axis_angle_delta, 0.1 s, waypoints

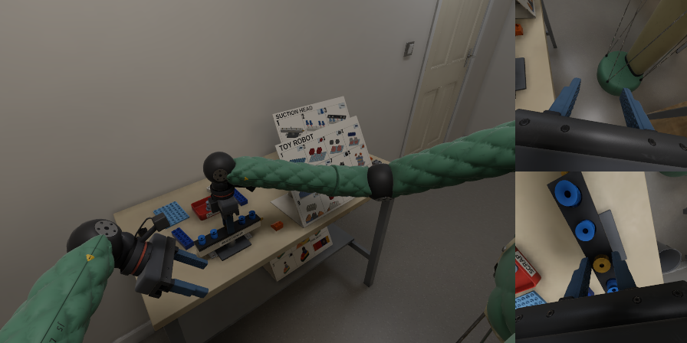R 751 206 89, 0 0 -100, -97 24 0, 32. L 559 389 189, -37 -67 -64, -87 49 0, 60. Base. Camera 183 506 660, 68 -52 -52, -63 -77 -6

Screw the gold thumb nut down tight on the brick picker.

right position: -0.1 0.1 0.1; rotation: 0.14 -0.10 0.98 1.1
left position: 0.0 0.0 0.0
base: 0.0 0.0 0.0
